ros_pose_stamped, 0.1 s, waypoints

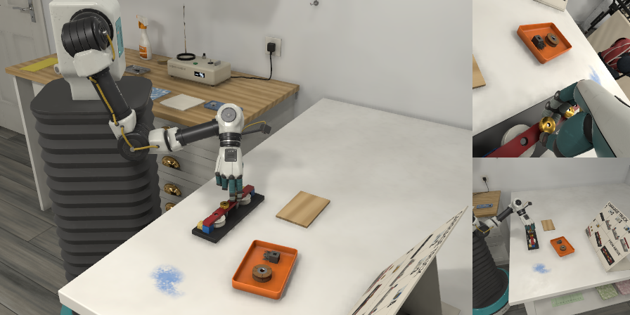R 416 -337 61, 0 0 -100, -4 -100 0, 17, tips 13 29 124, 24 61 125, 6 61 125, -10 43 56, -22 42 51. Base. Camera 364 -1542 825, 4 88 -47, 100 -4 1
pose: {position: {x: 0.4162, y: -0.3365, z: 0.0606}, orientation: {x: -1.000, y: 0.021, z: 0.001, w: 0.000}}
gripper: {position: 0.0166}
thumb: {thumb_x: 0.0131, thumb_y: 0.0294, thumb_z: 0.1240}
index: {index_x: 0.0243, index_y: 0.0613, index_z: 0.1250}
middle: {middle_x: 0.0063, middle_y: 0.0608, middle_z: 0.1252}
ring: {ring_x: -0.0101, ring_y: 0.0433, ring_z: 0.0557}
little: {little_x: -0.0217, little_y: 0.0420, little_z: 0.0512}
base: {forward: 0.0000, left: 0.0000, turn_left: 0.000}

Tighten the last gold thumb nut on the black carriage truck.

pose: {position: {x: 0.4175, y: -0.3378, z: 0.0603}, orientation: {x: -1.000, y: 0.020, z: 0.000, w: 0.001}}
gripper: {position: 0.0029}
thumb: {thumb_x: 0.0132, thumb_y: 0.0341, thumb_z: 0.1230}
index: {index_x: 0.0235, index_y: 0.0598, index_z: 0.1243}
middle: {middle_x: 0.0069, middle_y: 0.0593, middle_z: 0.1246}
ring: {ring_x: -0.0103, ring_y: 0.0437, ring_z: 0.0553}
little: {little_x: -0.0210, little_y: 0.0411, little_z: 0.0519}
base: {forward: 0.0000, left: -0.0001, turn_left: 0.000}
